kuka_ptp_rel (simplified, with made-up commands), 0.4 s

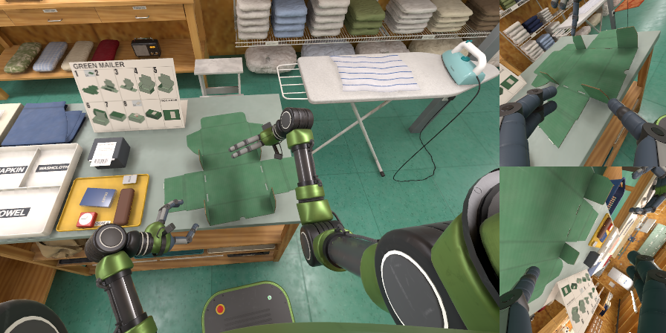R joints 3 14 98 21 -90 -107, 588 -88 171, 5 85 -53, -51 48 72, 126, tips 0 -72 146, 12 71 147, -12 71 147. L joints 18 -22 125 49 -112 -5, 399 131 135, 64 -58 -50, -76 -44 -47, 72, tips 0 45 145, 12 -45 146, -12 -45 146. Torso joints 718. Base. Camera 100 -14 850, 52 -11 -85, -20 -98 0

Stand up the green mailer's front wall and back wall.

R: PTP_REL {A1 -4.72, A2 6.40, A3 -12.84, A4 4.08, A5 9.22, A6 -3.04}
R: GRIP(125.6)
L: PTP_REL {A1 -2.56, A2 1.29, A3 -5.56, A4 17.69, A5 1.05, A6 34.64}
L: GRIP(72.0)
